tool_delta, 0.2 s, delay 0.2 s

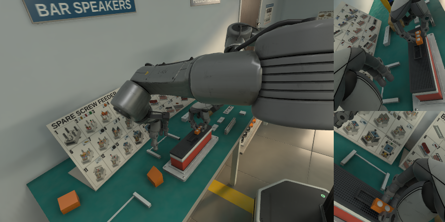R 88 436 605, -1 100 2, -75 -2 66, 12, tips 16 37 133, 25 65 135, 7 66 134, -11 47 61. L -67 386 491, 0 100 0, -25 0 -97, 65, tips 12 -11 134, 26 -91 136, 7 -91 135, -11 -43 71. Base. Camera 565, -5 49 87, 99 11 0

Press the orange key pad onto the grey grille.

R525515506499501500488t500506499i500497499m500498499r500500500 L500500500500500500499t500500500i500500500m500500500r500500499 B500500500
